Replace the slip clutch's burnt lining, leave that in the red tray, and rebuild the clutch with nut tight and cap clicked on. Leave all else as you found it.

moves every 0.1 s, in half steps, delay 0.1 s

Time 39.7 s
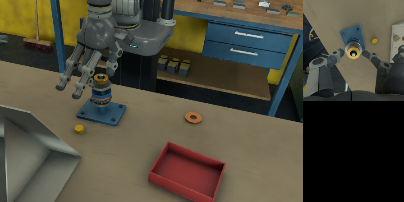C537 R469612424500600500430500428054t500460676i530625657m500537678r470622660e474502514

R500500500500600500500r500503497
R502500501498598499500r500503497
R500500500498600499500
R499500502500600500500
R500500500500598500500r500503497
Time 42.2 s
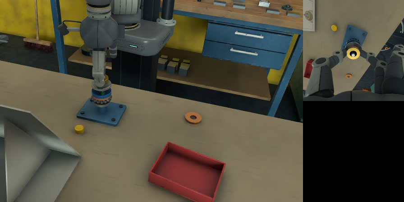C537 R468612424501600500494500600035t500469675i530615665m500528677r470617664e479502514

R500498500500456500500t500522493i500494504m500468488r500492505
R500498500500430500500t500521493i500494504m500470488r500492505
R500500500500410500500t500519494i500494504m500472490r500492505
R500500500500402500500i500494503r500492505
R501500503500400500500t500518494m500473490r500492504
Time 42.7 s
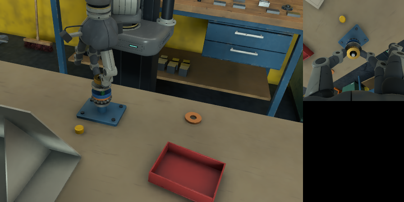C537 R468612424500600500432500573035t500469675i530605672m500528678r470604672e478502514

R501500503500400500500i500497501
R501500503500402500500i500495503r500496502
R502500501500402500500i500494503r500495502
R500500500500400500500m500474491
R500500500501400498500
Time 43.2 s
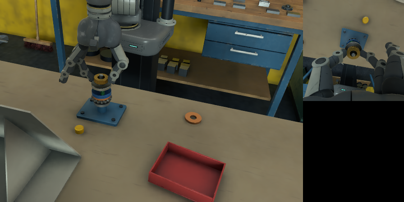C537 R469612424500600500401500487036t500469675i530598675m500528678r470596676e475502514

R502500501501400498500i500497501
R501500503500402500500
R501500503500402500500
R501500503500400500500
R499500502501400498500
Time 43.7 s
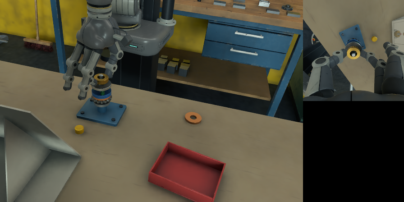C537 R469612424499600500454499411036t500469675i530595676m500528678r470595676e473501515

R499500502501402498500
R499500502500402500500t500517495
R499500502500400500500
R499500502502400501500
R499502502502400501500
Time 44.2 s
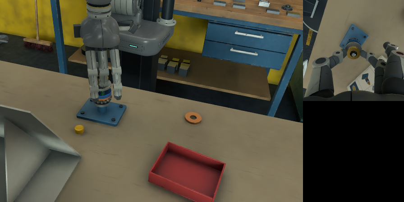C537 R469612425500600500546500411036t500469675i530594676m500528678r470595676e471502515

R499502502500402500500
R499502502500402500500
R500502500502402501500
R500500500502400501500
R500500500500400500500
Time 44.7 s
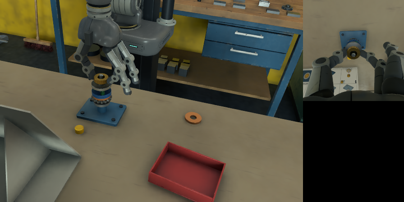C537 R469612425500600500599500486036t500469675i530594676m500528678r470595676e469502515

R500502500500402500500e498500499
R500500500500412500500t500516495m500475491
R500500500500430500500
R498496499499456502500
R498488499499482502500
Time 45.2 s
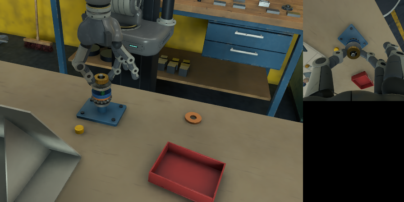C537 R468612425500600500583500555036t500469675i530594676m500528678r470595676e468502515

R500478500
R499470502
R500470500
R501474498
R500482500
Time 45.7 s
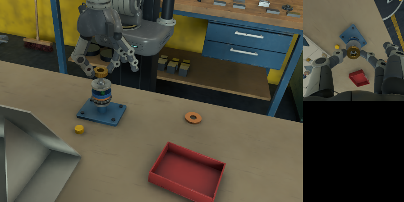C537 R468605425500600499582500557036t500469675i530594676m500528678r470595676e468501517

hold
R500498500
hold
hold
R503490499
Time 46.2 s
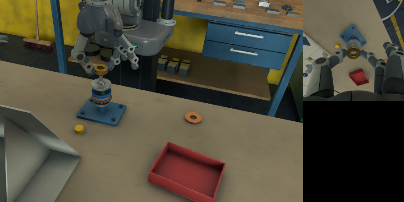C537 R468604425500600500583500556036t500469675i530594676m500528678r470595676e468501517

R509476496
R523486487
R538512480500502500500
R554544468500504500500
R569566458500506500500
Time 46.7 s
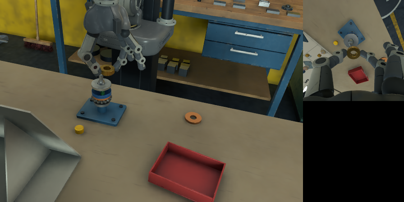C537 R477606420500600500583500555036t500469675i530594676m500528678r470595676e469502512

R580578455500506500500
R585584458500506500500
R577586465498508499500
R559588471498506499500
R537578479498504499500
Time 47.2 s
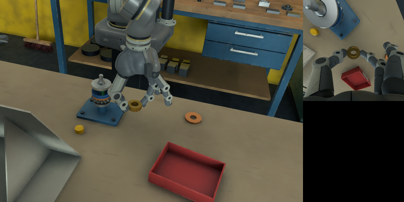C537 R497629409500600501587500549036t500469675i530594676m500528678r470595676e473513492

R517564489
R506544497
R501528498
R498514499
R497506501
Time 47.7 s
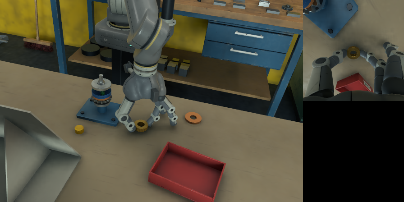C537 R499640407500600500587500549036t500469675i530594676m500528678r470595676e473517486

hold
R500500500m500474490
Rt500515495m500480493
Rt500511498m500484495
Rt500494505i500499501m500500503r500499501
Rt500464507i500497501m500531506r500497501
Rt500445502i500496501m500548503r500496501
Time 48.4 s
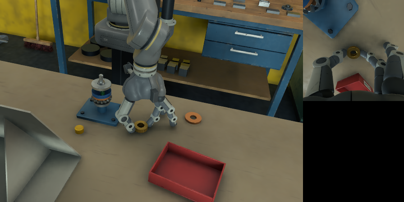C537 R499639407500600500587500549047t500463680i530594677m500533681r470594677e473517486

Ri500497501m500554498r500497501
Rt500467494
Rt500483495m500521495
Rt500488495m500510496
Rt500491495i500498500m500503498r500498500
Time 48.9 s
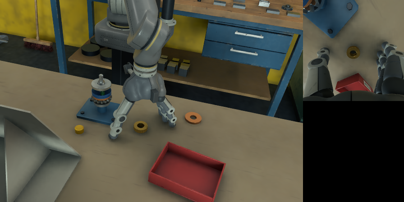C537 R499640408500600500587500549152t500411677i530591678m500588679r470591678e473517486

R500486500t500505498i500490500m500492499r500490500
R499464502t500512500i500488500m500488500r500487500
R489450508t500513501i500488500m500488500r500488500
R471448516t500511500i500489500m500488500r500488500
R446446527500502500500t500508500i500488500m500488500r500488500
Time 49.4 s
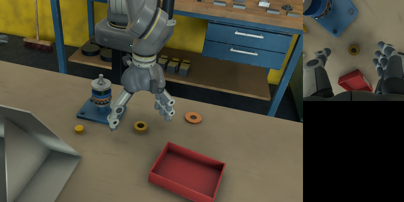C537 R496631409500600500587500549130t500421676i530575678m500574678r470574678e472513492

R422442542t500506500i500489500m500488500r500488500
R412440552500502500500t500506500i500489500m500488500r500488500
R413440550502504501500t500507500i500488500m500488500r500488500
R424448543t500508500i500488500m500488500r500488500
R437460532t500509499i500489500m500495500r500495500
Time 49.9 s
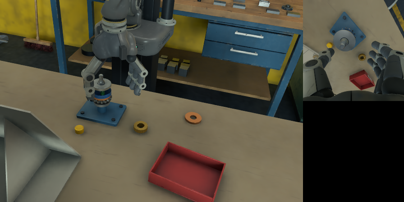C537 R475615422500600499588501547101t500431676i530557678m500556678r470555678e468503511

R459488521t500510500i500495500m500495500r500495500
R481520510t500511500i500496500m500496500r500496500
R494548503t500511500
R498562499t500503500i500497500
R500558500t500512499i500492499m500492499r500492499
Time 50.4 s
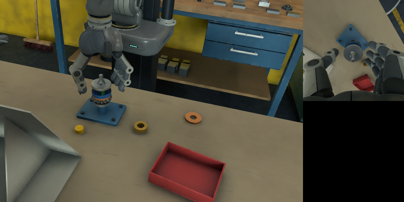C537 R469622425500600500588500547083t500444676i530550678m500550678r470550678e466504510

R499542502t500504500i500499500m500499500r500499500
R499522502498500499500t500510499i500497500m500496500r500496500
R499508502t500499500i500504500m500503500r500503500
Ri500503500m500503500r500503500
Rt500497500
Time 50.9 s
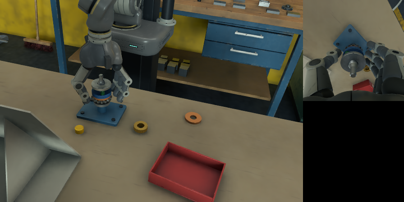C537 R469628425500600500588500547076t500449676i530549678m500548678r470548678e465505507

Rt500501500i500499500m500499500r500499500
Rt500505500i500495500m500495500r500495500
R499502497
Rt500505500i500495500m500495500r500495500
R500502500t500505500i500495500m500495500r500495500
Rt500505500i500495500m500495500r500495500
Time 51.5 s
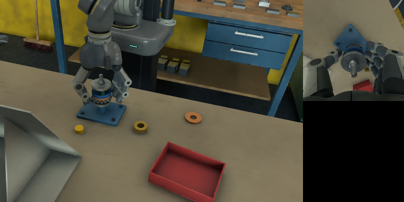C537 R469628424500600500588500547065t500454676i530543678m500543678r470543678e465505507

R499498502t500505500i500495500m500495500r500495500
Rt500505500i500495500m500495500r500495500
Rt500505500i500495500m500495500r500495500
Rt500505500i500495500m500501500r500495500
Rt500499500i500495500m500501500r500495500
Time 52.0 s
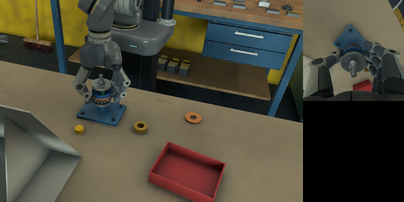C537 R468628425500600499588500547056t500460676i530536678m500539678r470536678e465505507

Rt500499500i500495500r500495500
Ri500495500r500495500
Ri500495500r500495500
Ri500495500r500495500
Ri500495500r500495500
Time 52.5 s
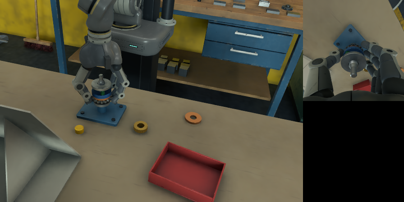C537 R468628425500600500588500547058t500459676i530528678m500540678r470528678e465505507

Ri500495500r500495500
Ri500495500r500495500
Ri500495500r500495500
Rt500507498i500498499m500496499r500498499
Rt500519495i500493497m500490498r500493497
Rt500530491i500487495m500485497r500487495
Rt500531490i500486495m500484497r500485495
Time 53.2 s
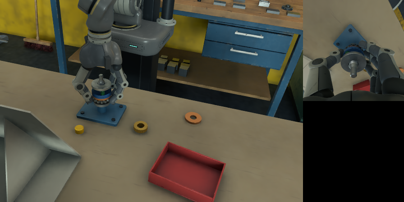C537 R468628425500600500588500547053t500462675i530523677m500538678r470523677e465505507

Ri500485495m500483497r500484495
hold
Rm500482496
Ri500485495
hold
R502494501
R501486503
R502470501
R502452501
R502442501
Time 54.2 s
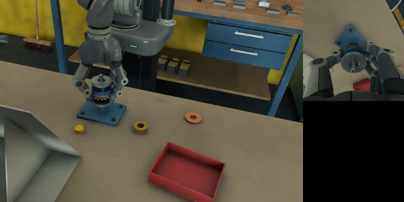C537 R468623425500600499588500547052t500462675i530522677m500538678r470522678e466504510

R503436499
R504436500
R504440500
R501450498
R497460501
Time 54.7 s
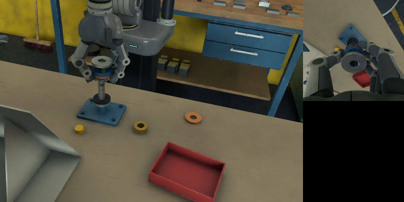C537 R469607425500600499588500547052t500462675i530522677m500538678r470522678e468501516

R497474501
hold
hold
hold
hold
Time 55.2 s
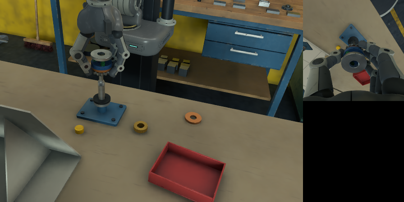C537 R469604425500600500588500547052t500462675i530522677m500538678r470522678e468501517

R504488497
R509484491
R524498486
R540518481
R558536470
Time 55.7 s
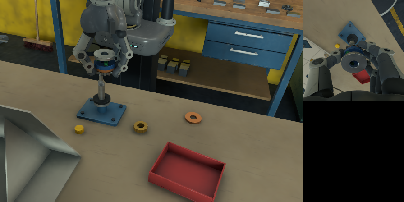C537 R474605422500600500588500547052t500462675i530522677m500538678r470522678e468502514

R567544461500498500500
R572548460
R574550461e518528442
R567562466498498499500e520530443
R555572471
